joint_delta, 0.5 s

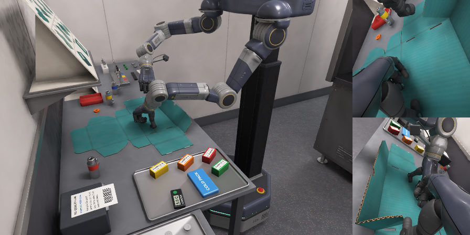R joints 49 78 -100 91 106 -42 -41, 490 -87 84, 5 14 -99, 33 93 15, 31, tips 16 15 107, 16 78 108, 6 44 74, -10 40 66, -22 39 60. L joints -14 40 10 62 27 -84 -64, 566 25 -1, 1 1 -100, -33 94 0, 30, tips 16 -16 107, 16 -78 107, 6 -44 74, -10 -40 66, -21 -39 60. Torso joints 604. Base. Camera 840 926 570, -37 -79 -50, -89 45 -4

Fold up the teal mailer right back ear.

R475469567297568439378499t500501500m500500500r500500500l500500500 L500492503482505513489501t501502501i500501501m500500500r500500500l501500500 T499 B500500500
